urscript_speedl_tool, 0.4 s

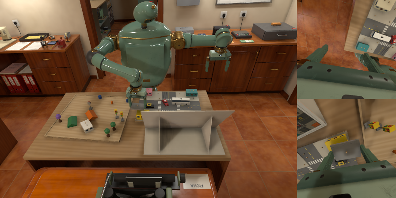R -97 710 869, 0 100 0, -98 0 19, 81. L 405 570 1031, 0 100 0, -100 0 2, 110. Base. Camera 812, -3 61 79, 100 4 0

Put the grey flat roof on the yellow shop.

speedl(in_tool([0.019, -0.065, 0.024, -0.01, -0.01, -0.23]), a=5) # right
rq_move(90) # right
speedl(in_tool([0.000, 0.000, 0.000, 0.00, 0.00, 0.00]), a=5) # left
rq_move(0) # left
set_base([0.000, 0.000, 0.000])
